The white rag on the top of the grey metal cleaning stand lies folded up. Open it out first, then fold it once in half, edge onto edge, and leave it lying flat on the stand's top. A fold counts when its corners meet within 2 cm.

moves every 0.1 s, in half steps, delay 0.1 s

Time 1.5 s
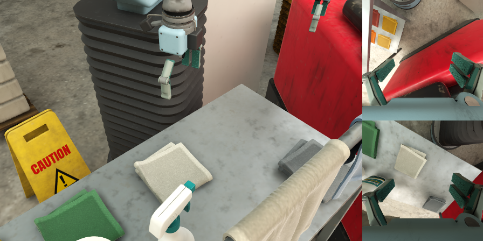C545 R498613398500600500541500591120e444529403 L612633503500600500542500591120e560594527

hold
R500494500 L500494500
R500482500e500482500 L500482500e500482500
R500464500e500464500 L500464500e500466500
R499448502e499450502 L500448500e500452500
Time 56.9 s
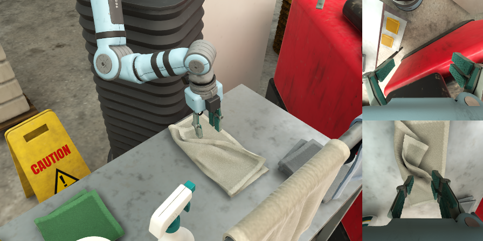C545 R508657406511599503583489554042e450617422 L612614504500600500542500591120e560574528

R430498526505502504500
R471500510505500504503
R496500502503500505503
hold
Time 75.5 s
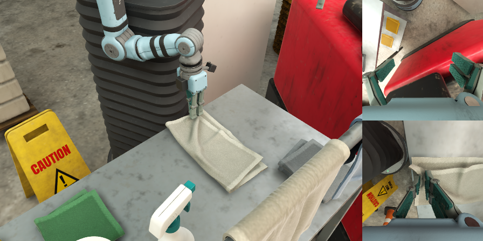C545 R508667435509599491559487420033e451628465 L612614503500600500542500591120e560575527

R509436489492470491500
R518466478490444500500
R524486468491432505500
R530488463491430505500
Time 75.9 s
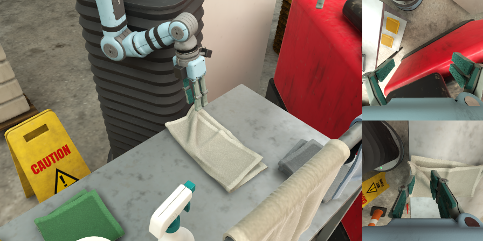C545 R511658431515598489580481444037e453628460 L612614504500600500542500591120e560575528

R531488461489430504500
R530488463489430504503
R530490463487430503500
R530490463487430503500
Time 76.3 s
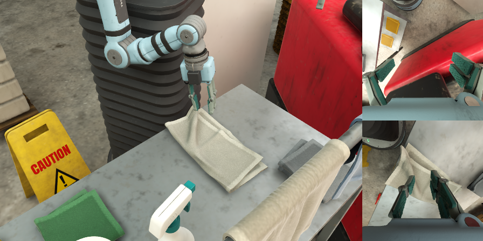C545 R516656424517598490597482485040e458627449 L612614503500600500542500591120e560575528

R530490463488430506500
R529488464489430507500
R530488463491430508500
R530488463491430511500
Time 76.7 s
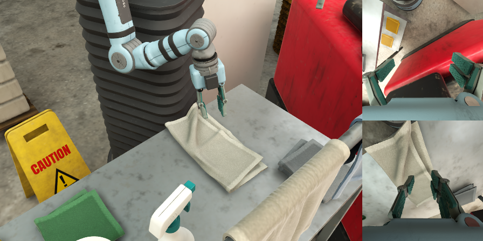C545 R524654416517598492591488540040e463624440 L612614503500600500542500591120e560575527

R529490464491430511500
R529490464492430509500
R530490466494430508500
R530490466494428508500
